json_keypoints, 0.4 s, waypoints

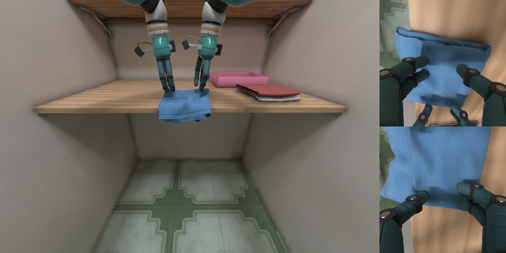R 686 -20 864, 7 15 -99, 99 12 9, 40, tips 0 -29 146, 12 28 147, -12 28 147. L 669 92 863, 10 -12 -99, 99 12 8, 40, tips 0 29 145, 12 -28 147, -12 -28 147. Base. Head 2 28. Camera 189 3 952, 88 3 -47, 3 -100 0
{"right": {"points": [677.2, -37.5, 982.5, 656.5, -23.3, 861.4, 715.7, -16.2, 866.9], "thumb": [0.0, -29.2, 146.0], "index": [11.5, 27.6, 146.5], "middle": [-11.5, 27.9, 146.6]}, "left": {"points": [657.0, 106.5, 981.5, 698.6, 95.5, 865.5, 639.4, 88.1, 860.4], "thumb": [0.0, 29.2, 145.4], "index": [11.5, -27.9, 146.7], "middle": [-11.5, -27.7, 146.6]}, "base": [0.0, 0.0, 0.000], "head": [0.034, 0.489]}

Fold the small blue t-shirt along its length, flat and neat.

{"right": {"points": [677.4, -37.5, 985.4, 656.7, -23.3, 864.3, 715.7, -16.3, 869.7], "thumb": [0.0, -29.6, 145.4], "index": [11.5, 27.9, 146.4], "middle": [-11.5, 27.5, 146.8]}, "left": {"points": [657.2, 106.6, 984.0, 699.9, 95.8, 868.0, 638.1, 88.2, 862.8], "thumb": [0.0, 39.2, 145.4], "index": [11.5, -21.8, 146.7], "middle": [-11.5, -22.7, 146.6]}, "base": [0.2, 0.0, 0.000], "head": [0.033, 0.489]}
